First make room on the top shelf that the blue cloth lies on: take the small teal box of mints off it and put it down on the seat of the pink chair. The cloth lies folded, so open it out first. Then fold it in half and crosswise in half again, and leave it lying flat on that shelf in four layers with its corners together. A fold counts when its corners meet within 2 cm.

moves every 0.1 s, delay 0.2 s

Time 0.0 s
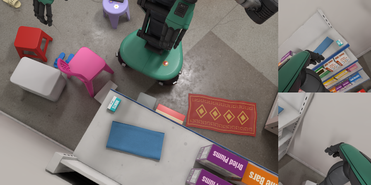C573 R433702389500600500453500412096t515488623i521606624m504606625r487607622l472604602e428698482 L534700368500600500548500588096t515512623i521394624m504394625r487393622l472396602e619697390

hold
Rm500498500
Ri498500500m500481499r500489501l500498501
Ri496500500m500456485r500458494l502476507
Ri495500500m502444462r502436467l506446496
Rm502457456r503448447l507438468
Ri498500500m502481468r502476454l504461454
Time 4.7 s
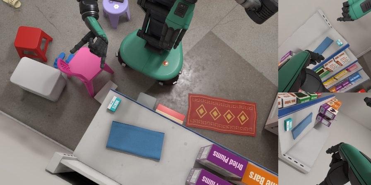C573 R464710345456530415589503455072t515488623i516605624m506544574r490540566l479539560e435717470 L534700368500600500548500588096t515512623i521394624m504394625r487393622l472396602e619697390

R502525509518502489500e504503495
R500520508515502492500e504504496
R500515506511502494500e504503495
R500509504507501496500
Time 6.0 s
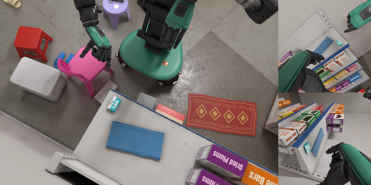C573 R467727347464564432588500453068t515490624i516602625m506544574r490540566l479539560e438718467 L534700368500600500548500588096t515512623i521394624m504394625r487393622l472396602e618697390

R520529459500500500500t500512500i500488500
R519530460t500506500i500494500
R516530466t500506500i500496500
R513529473t500508500i500493500m500500499r500501499l500500499 L500499501
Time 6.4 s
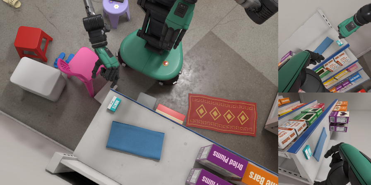C573 R475740329464565433588500452042t515507624i515585625m506544574r490540566l479539560e454720452 L534700367500600500548500588096t515512623i521394624m504394625r487393622l472396602e618697390

R508527481t500502500i500498500m501500500r500501500l501500500
R505523487t500505500i500495500m500500499
R502514493t500498500i500503500m500500501r500500501
hold
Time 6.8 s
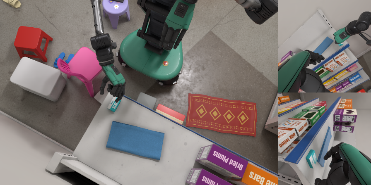C573 R479751320464565433588500452036t515511624i515581625m507544574r490541566l479539559e467721445 L534700367500600500548500588096t515512623i521394624m504394625r487393622l472396602e618697390

hold
hold
hold
hold
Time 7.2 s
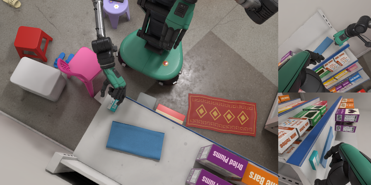C573 R479752319464564433588500452038t515510624i515583625m506544575r490540566l479539560e468721445 L534700368500600500548500588096t515512623i521394624m504394625r487393622l472396602e618697390

R500501500
R502502499
R503504499499500500500
R504504499499500501500
R503504499
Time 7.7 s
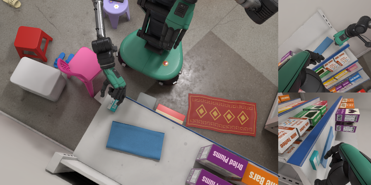C573 R479753319464564433588500452038t515510624i515583625m506544575r490540566l479539560e468721445 L534700367500600500548500588096t515512623i521394624m504394625r487393622l472396602e618697390

R504504499
R503504499499500500500e500498500
R503504499e499497500
R503503499499500501500e500497499
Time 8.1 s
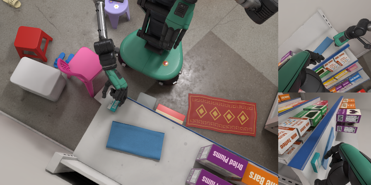C573 R481755319463564432588500452038t515510624i515583625m506544575r490540566l479539560e470722444 L534700367500600500548500588096t515512623i521394624m504394625r487393622l472396602e618697390

R504505499e502499499
R503504499499499500500e502500498
R503504499499499500500e502500499
R502504499e502499499
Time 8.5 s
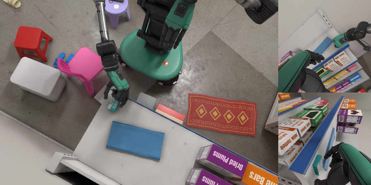C573 R482757318463562431588500452038t515510624i515583625m506544575r490540566l479539560e470721444 L534700368500600500548500588096t515512623i521394624m504394625r487393622l472396602e618697390

R500504500e500498500
R499504500e500499500
R500504500e501499500
R501505501e500500500
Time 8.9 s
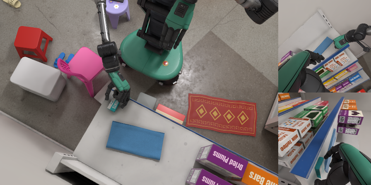C573 R483759318463562431588500453038t515510624i515583625m506544575r490540566l479539560e471720444 L534700367500600500548500588096t515512623i521394624m504394625r487393622l472396602e618697390

R500505501e500499500
R499506500e502500500
R500499500e501501499
hold
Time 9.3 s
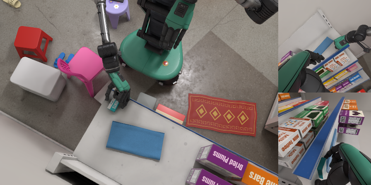C573 R483760318463562430588500453039t514510624i515584625m506544575r490540566l479539560e471720444 L534700368500600500548500588096t515512623i521394624m504394625r487393622l472396602e618697390

hold
hold
hold
L500499501
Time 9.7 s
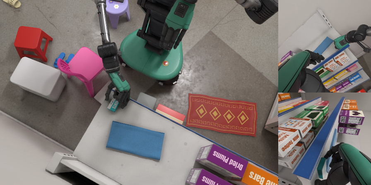C573 R483760318463562431588500453039t515510624i515584625m506544575r490540566l479539560e471720444 L534700367500600500548500588096t515512623i521394624m504394625r487393622l472396602e618697390

Rt501506500i500495500
R499500500t500506500
Ri500495500
Rt500504500i500495500
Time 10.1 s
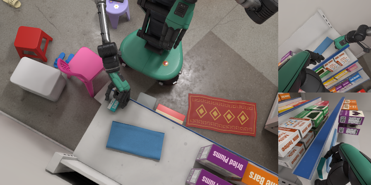C573 R483760318463562431588500453036t515512624i515581625m506544575r490540566l479539560e471720444 L534700368500600500548500588096t515512623i521394624m504394625r487393622l472396602e618697390

Rt501503500i500495500
Rt501503500i500495500
Rt501504500i500495500
Ri500495500
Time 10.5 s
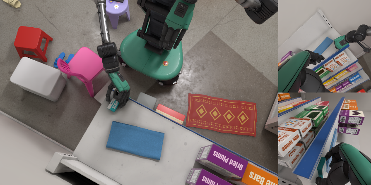C573 R483760318463562431588500453029t514516624i515576625m506544575r490540566l479539560e471720444 L534700368500600500548500588096t515512623i521394624m504394625r487393622l472396602e618697390

Rt501504500i500495500
Rt501504500i500495500
Rt501504500i500495500
Rt500505500i500495500
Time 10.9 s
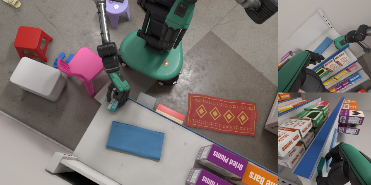C573 R483760318463562431588500453023t515520624i515571625m506544575r490540566l479539560e471720444 L534700368500600500548500588096t515512623i521394624m504394625r487393622l472396602e618697390

Rt501500500i500499500
Rt501506499i501494499m500500499r500500499l500500499
Rt501511498i501489497m500500497r500500497l500500497
Rt501507499i501493498
Rt501508499i501492498m500500497r500500497
Rm500500497r500500497l501500497
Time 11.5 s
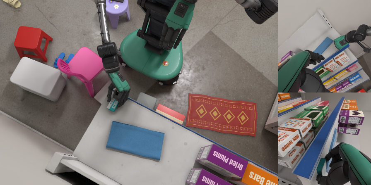C573 R483760318463562431588500453019t515522624i515568626m506544574r490540565l479539559e471720444 L534700368500600500548500588096t515512623i521394624m504394625r487393622l472396602e618697390

Rm500500497
Rm500500497r500500497
Rm500500497r500500497l500501498
R500494503
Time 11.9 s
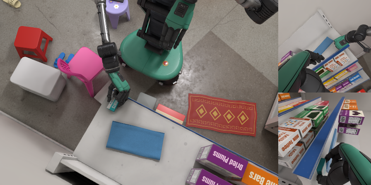C573 R483760318463562431588500453019t514522624i515568625m506544569r490540561l479539555e471720444 L534700368500600500548500588096t515512623i521394624m504394625r487393622l472396602e618697390

R500483509m500500497r500501498
R499474515
R497471522t501509498i501492498m500501498l500501499
R492477531500502500500t501511498i501490498m500501498r499501499
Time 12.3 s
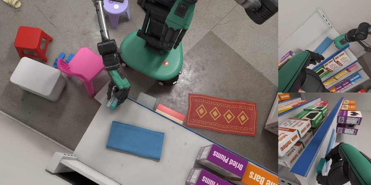C573 R483754321463562431588500453019t515522625i515568625m506544566r491541558l479540553e463718447 L534700367500600500548500588096t515512623i521394624m504394625r487393622l472396602e618697390

R484488540500506500500t501512497i502488497l500501499
R478499545500508500500t501513497i502487497r500501498l500501499
R475506547501508500500t501515497i502485496m500500499
R474509547501508500500t501516496i502484495r500501499
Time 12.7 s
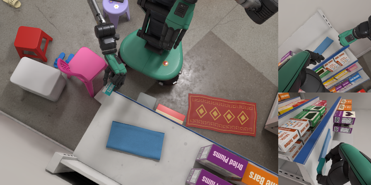C573 R478748334459561432585500448019t515523624i515568625m506545564r490541558l478541552e450717455 L534700367499600500548500588096t515512623i521394624m504394625r487393622l472396602e618697390

R474512546500508500500r499501499l500500499
R473515545500509500500e476509541
R473517544501510500500i502484496
R473520542501510500500
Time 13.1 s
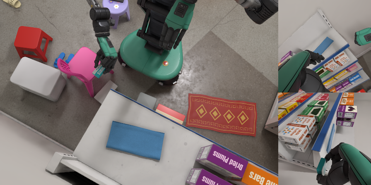C573 R467752354451561437579500438018t515523624i515567625m506545563r490542556l478542551e436721472 L534700367500600500548500588096t515512623i521394624m504394625r487393622l472396602e618697390

R472523540500511500500
R472526539500512500500
R472527538501513500500
R472529537501512500500
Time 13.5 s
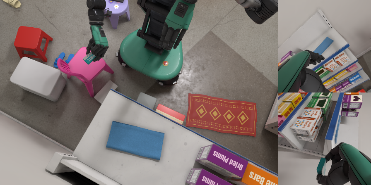C573 R455761372442561446568499427018t515523624i515567625m506545563r489543556l478542551e429725489 L534700368500600500548500588096t515512623i521394624m504394625r487393622l472396602e618697390

R472529537500512500500
R473529537500512501500
R473529536501512501500
R473529536501512500500e499498526
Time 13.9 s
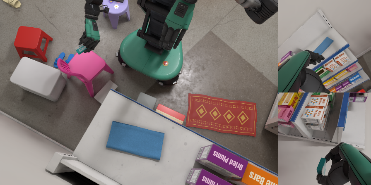C573 R443773389434561457554499416018t515523624i515567625m506545563r489543556l478542551e427729504 L534700367500600500548500588096t515512623i521394624m504394625r487393622l472396602e618697390

R473530536500512500500t500514497i502486496r500501500
R474531536500512500500t500512498i502488497
R476533536500512500500t500514497i502486496
R477534535500512501500t501512498i502488497
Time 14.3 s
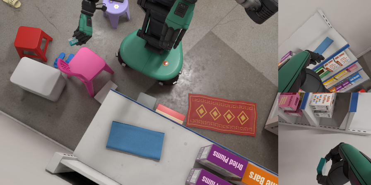C573 R430788407427562471537500407018t515523624i515567625m506545563r490543556l478542551e427729518 L534700368500600500548500588096t515512623i521394624m504394625r487393622l472396602e618697390

R478535534500512501500t500507499i501493499
R479537533501512500500l501500501
R481538533501511500500t501508499m500500501r500499501
R483540532500510500500i501492498
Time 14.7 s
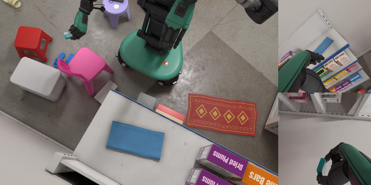C573 R421801420423561482522499402019t514522624i515568626m506545563r490543556l478542551e428731523 L534700368500600500548500588096t515512623i521394624m504394625r487393622l472396602e618697390

R485541531500509500500
R486542531500509500500e506513500
R487543530500510501500e507515497
R488544529500510501500
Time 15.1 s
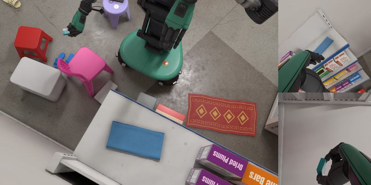C573 R413821436421562495506500400019t514522625i515568626m506545564r490542557l478542552e431736526 L534700368500600500548500588096t515512623i521394624m504394625r487393622l472396602e618697390

R490545529500509500500t501509498i501492498
R490545528500509500500t501511498i501490498
R490545528500509500500t501512497i502488497m500500499r500501499
R491543527500509500500t501514497i502487496
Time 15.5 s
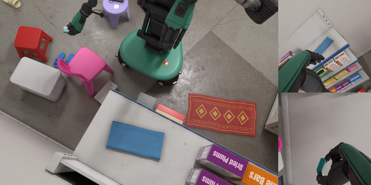C573 R409838447421561505493500400019t515522624i515568625m506545564r490542557l478542552e434742525 L534700367500600500548500588096t515512623i521394624m504394625r487393622l472396602e618697390

R492540526500508500500t501515497i502485496l500500499
R493533521500507500500t501516496i502484495
R495524515500505500500
R497514509501503500500
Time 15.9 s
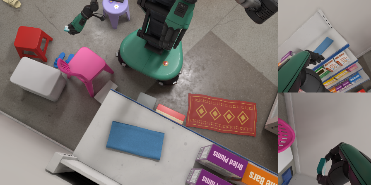C573 R404857460422561516480499402018t515523624i515567625m506545563r490543556l478542551e443754522 L534700368500600500548500588096t515512623i521394624m504394625r487393622l472396602e618697390

Rt501514497i502486497e500502496
R500501501t501509498i501491498
Rt501507499i501493499
Rm500500501l500500501
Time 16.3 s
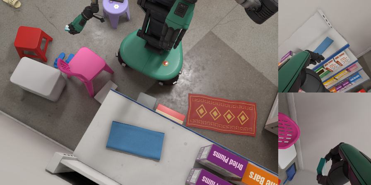C573 R404861462423561518477500403018t515523624i515567625m506545563r490543556l478542551e445757520 L534700368500600500548500588096t515512623i521394624m504394625r487393622l472396602e618697390

R500500500r500500501 L500500500
R500502500 L500503500e498505499
R500506500e503508503 L500507500e498511498
R500510500e504514505 L500511500e497515498
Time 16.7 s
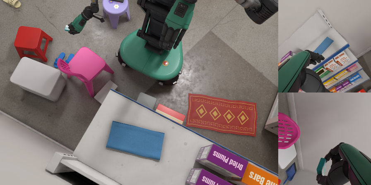C573 R404861462423561518477500403019t515522624i515568626m506545564r490543557l478542551e445757520 L534700367500600500548500588096t515512623i521394624m504394625r487393622l472396602e618698390

R500513500e503517505 L501513500e497518498
R500516500e501519504 L501516500e496522498
R501519500e501522504 L500519500e496525497
R501522500e502524503 L499522500e496526497
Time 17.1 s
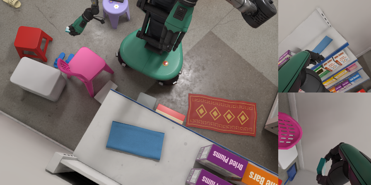C573 R404866462423561518477500403019t515522624i515568626m506545564r490543557l478542552e446761521 L534705368500600500548500588096t515512623i521394624m504394625r487393622l472396602e617703389

R500525500e504526501 L499524500e497527497
R499525501e504526501 L500525500e498527497
R500523500e502524502 L500523500e497526497
R501522500e501523502 L500522500e497526497
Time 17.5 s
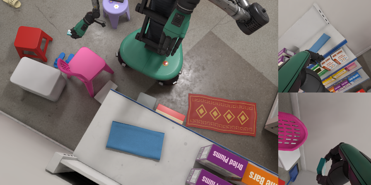C573 R404877462423561518477500403019t515522624i515568626m506545564r490543557l478542552e447772522 L533716367500600500548500588096t515512623i521394624m504394625r487393622l472396602e616714388

R501521500e500522502 L500521500e497525496
R500521500e500522502 L500521499e497524496
R500521500e499522502 L500521499e497524496
R500521500e499522502 L500522500e496525496
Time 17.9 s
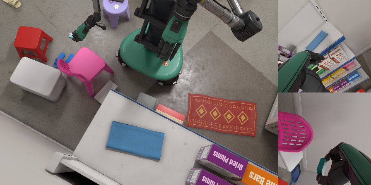C573 R404888462423561518477500403019t515522624i515568626m506545564r490543557l478542552e448785523 L533727367499600500548500588096t515512623i521394624m504394625r487393622l472396602e615728387

R500522500e500522501 L500522500e497525496
R500521500500500499500e499521501 L500521500e497524496
R501520501e499520502 L500520500501500499500e496523495
R500519501e499520502 L500519500e496522495
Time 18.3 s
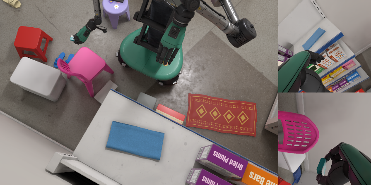C573 R404896462423561518477500403019t515522624i515568626m506545564r490543557l478542552e448792523 L533735367499600500548500588096t515512623i521394624m504394625r487393622l472396602e614737385

R500519501e499521501 L500519500e497522495
R500520500e499521500 L500520500e497523495
R500520500e499521500 L500520500e497524495
R500520500e499521500 L500520499e497523495
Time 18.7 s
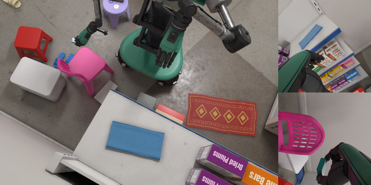C573 R404906463424562518477501403019t515522624i515568626m506545564r490543557l478542552e447803524 L533745367500600501548499588096t515512623i521394624m504394625r487393622l472396602e612749383

R500520501e498521500 L499520500e497523495
R500520501e498521501 L500520500e497523494
R500522500e499522500 L500522500e497525494
R501522500e499522500 L500522499e498524494
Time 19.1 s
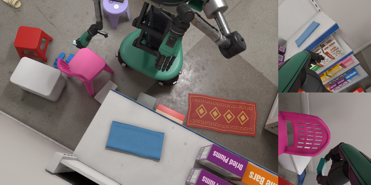C573 R404914463424562518477500403019t515522624i515568626m506545564r490543557l478542552e447811524 L533753367500600501548499588096t515512623i521394624m504394625r487393622l472396602e611759380

R501520500e498521500 L500520500e498521494
R500519501e497520501 L500519500e499519494
R500521500e498522500 L500521500e501520495
R500521500501500500500e498522500 L500521500e501520494
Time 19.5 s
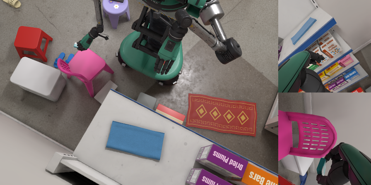C573 R404922463424562518477501403019t515522624i515568626m506545564r490543557l478542552e446818524 L533761367500600501548499588096t515512623i521394624m504394625r487393622l472396602e610766379

R501521500e498522500 L500521500e501519494
R500521500e498522500 L500521500e501518495
R500521500e498522500 L500521500e501519495
R500520501e498521501 L500521500e501519494
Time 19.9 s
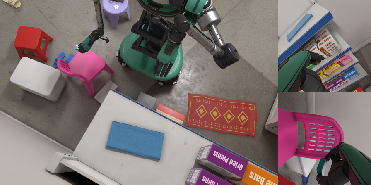C573 R404932463424562519477501403019t515522624i515568626m506545564r490543557l478542552e445827524 L533770367500600500548499588096t515512623i521394624m504394625r487393622l472396602e611774376

R500520501e497521501 L500520500e501518494
R500521500e497522500 L500520500e501518494
R500520499e497522500 L500520500e501518494
R500519499e497521501 L500520500e500518494
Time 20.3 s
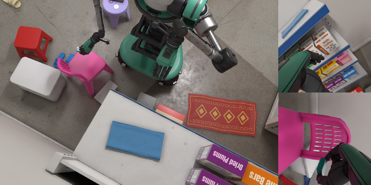C573 R404942463424562519477501403019t515522624i515568626m506545564r490543557l478542552e444839524 L533780367500600500548500588096t515512623i521394624m504394625r487393622l472396602e611784373

R500519500e497521501 L500520500e500518494
R500520500e497521501 L500520500e501518494
R500520499499500501500e497522501 L501519501e500518494
R500518499e496521502 L501517501e498519493
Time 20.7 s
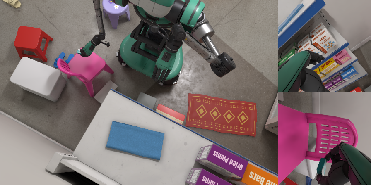C573 R404950463424562519477501403019t515522624i515568626m506545564r490543557l478542552e443848525 L533789367500600500548499588096t515512623i521394624m504394625r487393622l472396602e611792371

R500514499e495518503 L501514501e496518492
R499511499e497513503 L500510501e498513495
R499508499e500510502 L500507501500500501500e500508498
R500504500499500500500e503506502 L501504502
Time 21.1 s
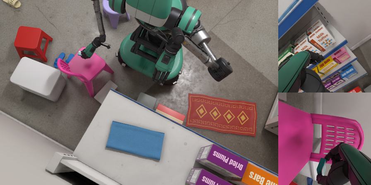C573 R404956462423561519477501403019t515522624i515568626m506545564r490543557l478542552e441854526 L533795367500600500548500588096t515512623i521394624m504394625r487393622l472396602e610797368

R500502500e504504502 L501502502
L500500501500500500500
hold
hold
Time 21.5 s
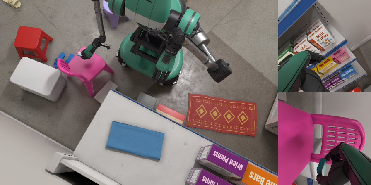C573 R404957462423562518477500403019t515522624i515568626m506545564r490543557l478542552e441857527 L534796368499600500548500588096t515512623i521394624m504394625r487393622l472396602e610799368

R502511498
R503522496
R503532494
R504536493t502509498i501490497l501500500
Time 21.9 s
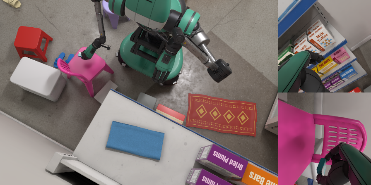C573 R404960461423561518477500403019t515522624i515568626m506545564r490543557l478542552e443858526 L534796368499600500548500588096t515512623i521394624m504394625r487393622l472396602e610799368

R505531493t502511498i501489497r500500499
R504523495t501513498i501487497m500500499
R502512498t501515497i502487496
Rt500513498i501488497l500500499
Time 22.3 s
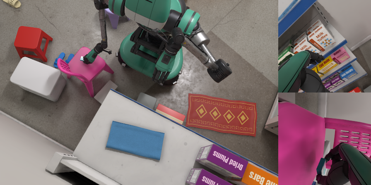C573 R405974458423561518477500403019t516522624i515567625m506545564r490543557l478542552e450870516 L534796368499600500548500588096t515512623i521394624m504394625r487393622l472396602e610799367

Rt500511498i501489497
Rt500508499i501493499
R500501500m500500501l500500501
Ri501493498r500500501
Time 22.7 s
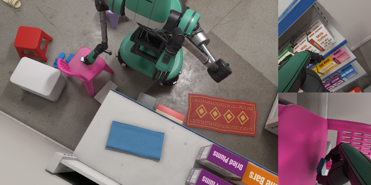C573 R406975458423561518477500403019t515522625i515567625m506545563r490543556l478542551e451871516 L534796368499600500548500588096t515512623i521394624m504394625r487393622l472396602e610800367

R500501500i501492498
R500503500
R500504500
R500505501
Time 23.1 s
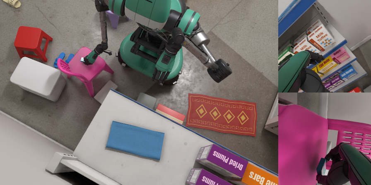C573 R406976458423561518477500403019t515522625i515568625m506545564r490543557l478542552e451871515 L534796368499600500548500588096t515512623i521394624m504394625r487393622l472396602e610800367

R500504501
R500504500501500500500
R499504500t499508498m500500501
R500505500
